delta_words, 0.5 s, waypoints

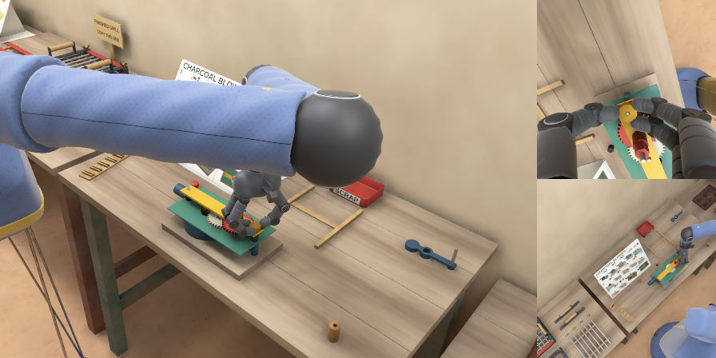R 0 791 961, 0 100 0, -92 0 -40, 15, tips 0 -21 158, 15 17 160, -15 16 160. Base. Camera 889, 2 56 83, 100 -4 0

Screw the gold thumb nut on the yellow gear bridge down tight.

R up 1 near 1 cw 17 open 3t500498500i500502500m500502500 B500500500
